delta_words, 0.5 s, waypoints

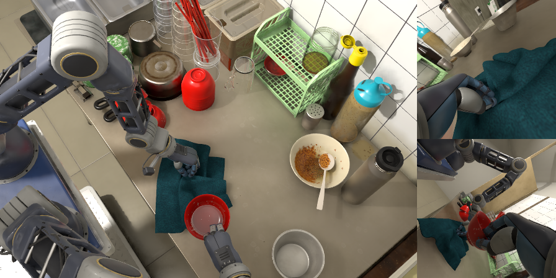R 13 906 196, -10 84 53, -41 -52 75, 0, tips 12 30 104, 18 40 104, 3 39 103, -11 41 102. L -56 1076 417, 2 98 -21, -100 1 -6, 0, tips 14 -34 104, 18 -48 106, 4 -45 104, -10 -40 101. Camera 1090, 1 90 44, 100 -1 0

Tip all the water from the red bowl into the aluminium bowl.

R right 12 down 5 near 1 tipnear 1 cw 13 tipleft 2t499523489i498482490m501495498r501496498 L left 2 down 2 away 7 cw 6 open 3t498503501i500500499m500498501r500499501
